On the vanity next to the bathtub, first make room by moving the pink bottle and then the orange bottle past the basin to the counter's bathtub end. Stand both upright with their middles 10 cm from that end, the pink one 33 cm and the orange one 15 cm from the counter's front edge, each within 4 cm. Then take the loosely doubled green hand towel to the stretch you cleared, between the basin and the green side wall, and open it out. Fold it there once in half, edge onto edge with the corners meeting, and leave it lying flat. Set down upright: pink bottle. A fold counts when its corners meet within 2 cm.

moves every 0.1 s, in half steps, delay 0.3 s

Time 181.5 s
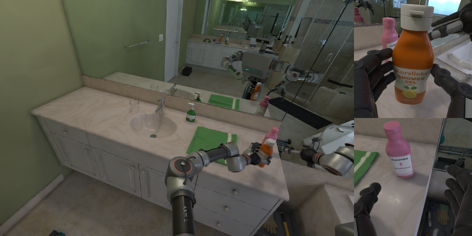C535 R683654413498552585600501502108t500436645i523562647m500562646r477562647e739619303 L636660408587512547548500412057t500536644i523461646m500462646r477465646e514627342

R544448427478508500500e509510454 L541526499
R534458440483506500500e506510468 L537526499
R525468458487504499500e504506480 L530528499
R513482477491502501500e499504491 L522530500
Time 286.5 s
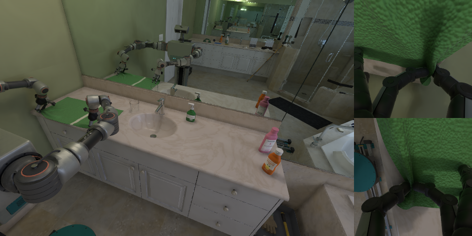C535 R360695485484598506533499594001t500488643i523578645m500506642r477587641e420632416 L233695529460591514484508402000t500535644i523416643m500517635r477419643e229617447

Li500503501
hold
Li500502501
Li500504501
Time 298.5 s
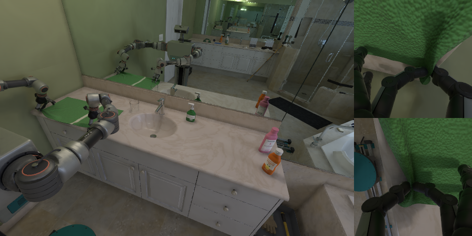C535 R360691486484598506533500594001t500488643i523578645m500506642r477587641e420630416 L233692530461591517484511402000t500532644i523422645m500516635r477423645e227615446

R511468528521496502500 L510468530518500498500i500501500r500500501
R512476529528496500500 L510474530520500497500r500498500
R511476528532496500500 L511476528521500495500i500498499m500503500r500498499
R511476528533496498500m500468479 L511476528521502495500
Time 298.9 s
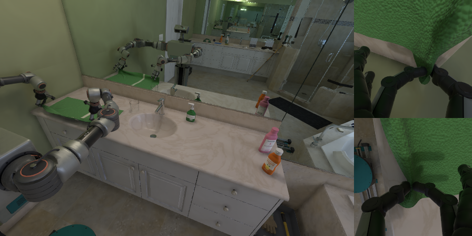C535 R362681492481597516530491595001t500488643i523578645m500506642r477587641e423625416 L235681536463588530484525405000t500532645i523425646m500514637r477425646e225611445

R512478529533494498500 L511478528521502495500m500504499r500499499
R512480529535494499500 L511480528519500495500i500499500m500505499
R512482530535494499500 L510480530519500495500t500486497
R513484533533496498500 L513482533521502495500t500486496
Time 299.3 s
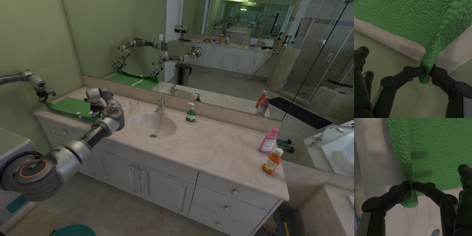C535 R364677498481592536527470591001t500488643i523578645m500506643r477587641e429623415 L237677542465584542485539409000t500531645i523424645m500513638r477424646e224610444

R516492541531496497500t500524487 L514490540524502494500
R521502551528496494500 L517500550527504491500t500485496
R521512560527496491500m500467478 L518510557528506489500t500482495m500509495
R521516560525498491500 L518516557526506489500t500479493m500513491
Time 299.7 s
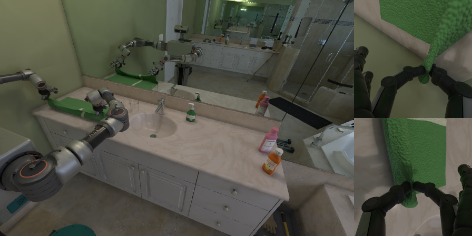C535 R367672506481580557523447581001t500488643i523578645m500507643r477587641e436621413 L240672549469578555487554417000t500531645i523423645m500513638r477423645e224609443

R518514548518500492500 L515514545521504491500t500476492m500517488
R512510530513500494500m500467477 L509510527515504495500t500473490m500520485
R506504513 L504504512t500471488m500523481
R503500503503500499500 L501500503503500499500t500472489m500522482
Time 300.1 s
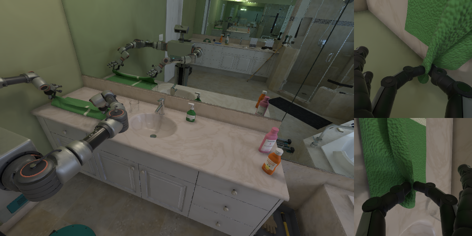C535 R372675520484568572517430570000t500489643i523578645m500507643r477587641e433624413 L245675563477567571489571430000t500530645i523423645m500513639r477423645e228614447

Lt500478493i500502501m500515490r500502501
Lt500485495i500504501m500508496r500504502
Lt500486496i500502501m500506497r500502501
Li500499500r500499500
